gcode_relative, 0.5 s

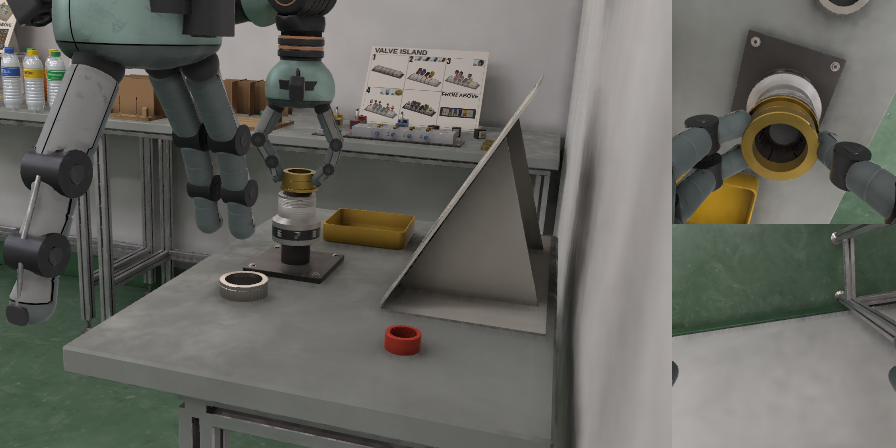R 545 -237 1063, 0 0 -100, 0 100 0, 126, tips 0 -75 146, 12 74 147, -12 74 147. L 355 327 983, 0 0 -100, -94 -34 0, 35, tips 0 25 145, 12 -27 146, -12 -26 146. Base. Camera 761 -515 1170, -37 89 -27, 92 39 4

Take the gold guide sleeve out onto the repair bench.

T2 G91 G1 X0.5 Y-0.4 Z12.8 A0.0 B0.0 C0.0 S20.5
